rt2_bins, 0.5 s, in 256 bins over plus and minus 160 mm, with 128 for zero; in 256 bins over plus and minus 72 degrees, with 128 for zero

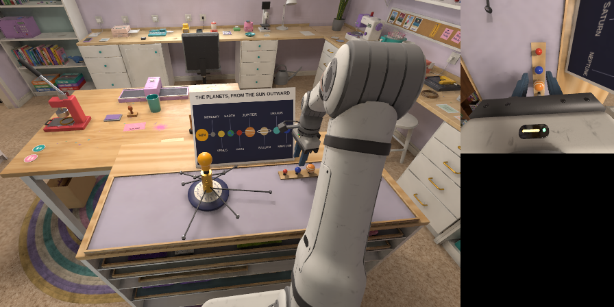R 553 -177 104, 0 0 -100, 100 6 0, 36. Base. Camera 7 140 658, 73 -8 -67, -11 -99 0

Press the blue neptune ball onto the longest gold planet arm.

0 130 122 106 128 127 128 170 128 128 128
